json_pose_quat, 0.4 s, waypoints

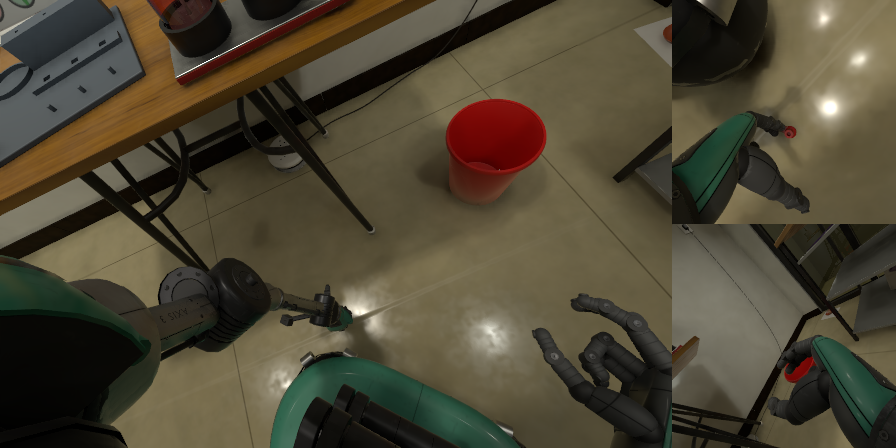R 375 -102 575, 53 84 -13, 84 -54 0, 42, tips 14 19 124, 24 75 125, 6 75 125, -10 40 66, -21 39 60. L 314 297 56, 52 39 -76, 62 43 65, 96, tips 15 9 124, 24 -104 125, 7 -103 126, -10 -40 66, -22 -39 60. Base. Head 27 39. Camera 285 39 961, 27 35 -89, 39 -89 -23
{"right": {"position": [0.375, -0.102, 0.575], "rotation": [0.316, -0.660, -0.362, -0.577], "gripper": 0.042, "thumb": [0.014, 0.019, 0.124], "index": [0.024, 0.075, 0.125], "middle": [0.006, 0.075, 0.125], "ring": [-0.010, 0.040, 0.066], "little": [-0.021, 0.039, 0.060]}, "left": {"position": [0.314, 0.297, 0.056], "rotation": [0.153, 0.432, 0.832, 0.312], "gripper": 0.096, "thumb": [0.015, 0.009, 0.124], "index": [0.024, -0.104, 0.125], "middle": [0.007, -0.103, 0.126], "ring": [-0.010, -0.040, 0.066], "little": [-0.022, -0.039, 0.060]}, "base": [0.000, 0.000, 0.000], "head": [0.470, 0.679]}

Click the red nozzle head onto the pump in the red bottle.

{"right": {"thumb": [0.015, 0.019, 0.124], "index": [0.024, 0.076, 0.125]}, "left": {"position": [0.312, 0.297, 0.073], "rotation": [0.147, 0.434, 0.833, 0.311], "thumb": [0.015, 0.012, 0.123], "index": [0.024, -0.106, 0.125], "middle": [0.007, -0.106, 0.125], "ring": [-0.010, -0.040, 0.067], "little": [-0.021, -0.039, 0.060]}}
